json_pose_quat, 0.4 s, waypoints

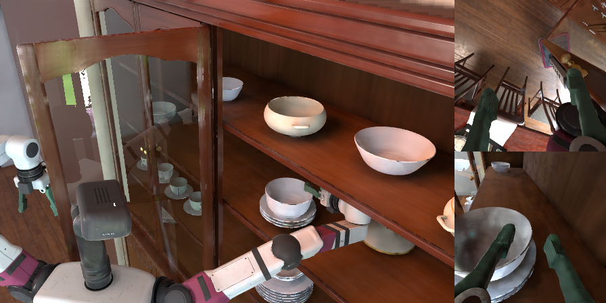R 492 -539 134, 83 48 -27, 46 -87 -16, 45. L 271 287 108, 0 0 -100, 0 -100 0, 100. Camera -611 -425 851, 87 14 -48, 16 -99 1
{"right": {"position": [0.492, -0.539, 0.134], "rotation": [0.205, -0.784, -0.144, -0.568], "gripper": 0.045}, "left": {"position": [0.271, 0.287, 0.108], "rotation": [0.000, 1.000, 0.000, 0.000], "gripper": 0.100}}

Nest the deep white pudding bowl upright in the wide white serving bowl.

{"right": {"position": [0.501, -0.534, 0.119], "rotation": [0.196, -0.799, -0.147, -0.548], "gripper": 0.033}}
